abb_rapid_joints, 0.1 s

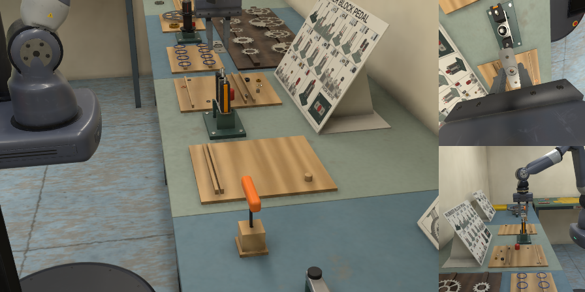R joints -12 27 87 0 66 101, 483 90 1044, 0 0 -100, -100 -1 0, 28. Torso joints 540. Base. Camera 295 -1205 1456, 13 87 -47, 99 -15 -2
MoveAbsJ [-11.8,27.0,87.3,0.2,65.9,101.4], vmax, fine, tool0;
g_MoveTo 27.7;
Set_torso [539.6];
Set_base [0.0,0.0,0.0];

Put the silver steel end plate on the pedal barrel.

MoveAbsJ [-6.9,26.3,88.5,-0.1,65.4,96.6], vmax, fine, tool0;
g_MoveTo 23.8;
Set_base [0.1,0.0,0.0];
